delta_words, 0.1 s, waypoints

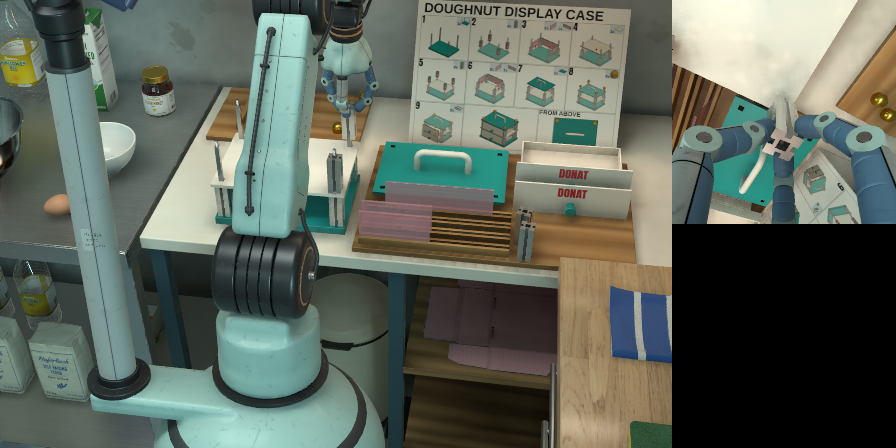R -9 910 1523, 0 100 3, 21 -3 98, 19, tips 0 -15 144, 16 9 145, -17 10 145. Base. Camera 1088, -2 61 79, 100 3 0

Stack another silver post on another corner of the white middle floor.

R down 11 tipaway 1 tipleft 1 close 15t500504498i474495486m528495484 B500500500
